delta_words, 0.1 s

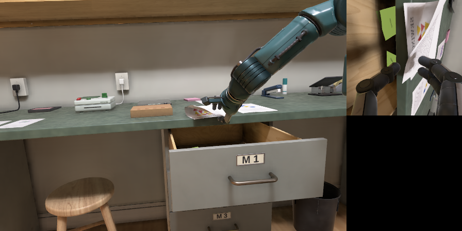R 147 136 707, -17 55 82, -12 -83 54, 25, tips 0 -13 122, 10 26 123, -10 26 123. Camera 336, -1 18 98, 100 5 0

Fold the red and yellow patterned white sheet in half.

R left 3 down 2 away 10 tipaway 1 close 1i500500500m500500500
